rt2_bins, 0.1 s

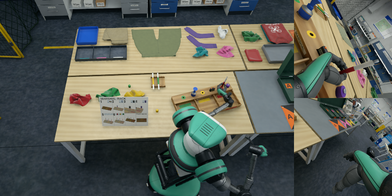R 451 -168 256, 0 0 -100, 100 0 0, 96, tips 15 -12 123, 21 106 124, 4 106 125, -13 107 122, -28 104 102. L 625 525 124, 67 75 -1, 73 -65 23, 8, tips 12 -35 123, 24 -55 125, 6 -60 125, -10 -43 56, -22 -42 51. Base. Camera -443 -362 1725, 17 51 -84, 95 -31 0

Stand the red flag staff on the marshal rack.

0 128 128 128 128 128 128 0 128 128 128 128 128 128 128 128 128 128 128 128 128 128 128 128 128 127 128 128 128 255 128 130 129 129 126 129 129 126 129 128 128 128 128 128 128 128 128 128
